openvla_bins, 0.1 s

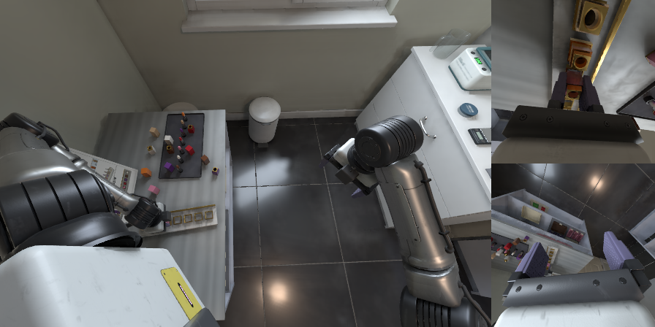R 241 31 504, 0 40 92, 65 70 -30, 94. L -313 220 774, 0 39 92, -16 -91 39, 23. Base. Camera 857, 0 -40 -92

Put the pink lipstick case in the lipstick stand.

128 128 128 128 128 128 255 128 129 130 128 128 128 37 128 128 128
